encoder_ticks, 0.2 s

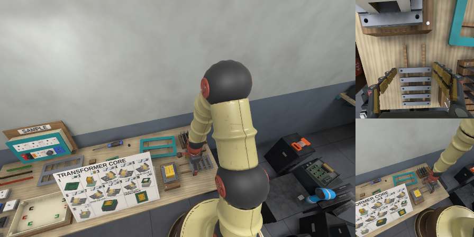R joints 0 27 11 133 1 9 88, 411 2 783, 0 0 -100, 100 2 0, 106. Torso joints 179. Base. Camera 53 174 1668, 64 -15 -75, -22 -97 0
2047,2351,2170,3564,2059,2154,3048,106,179,0,0,2048

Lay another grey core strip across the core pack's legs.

2047,2351,2170,3564,2055,2154,3052,93,179,0,0,2048
